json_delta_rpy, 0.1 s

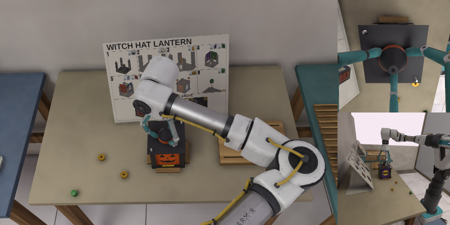R 530 -217 131, 0 0 -100, -88 48 0, 45, tips 0 -30 198, 25 14 198, -25 15 198. Base. Camera 8 -271 1048, 55 4 -83, 1 -100 -4

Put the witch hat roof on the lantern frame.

{"arm": {"grip": 0.00, "thumb": {"thumb_x": 0.0, "thumb_y": -5.1, "thumb_z": 1.5}, "index": {"index_x": 6.2, "index_y": 4.2, "index_z": 2.5}, "middle": {"middle_x": -6.4, "middle_y": 3.9, "middle_z": 2.5}}}
